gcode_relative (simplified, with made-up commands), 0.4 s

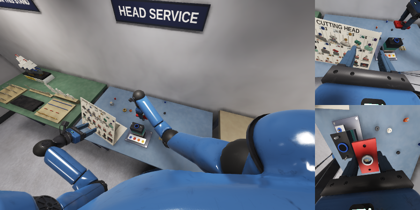R 555 -9 1029, 0 -1 -100, 85 -53 1, 56. L 491 341 1100, 61 -55 -57, -67 -74 0, 64. Base. Camera 102 -17 1745, 58 -14 -80, -24 -97 0

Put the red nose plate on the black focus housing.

T1 G91 G1 X-1.6 Y5.0 Z-5.1 A0.0 B0.0 C-0.3 S45.8
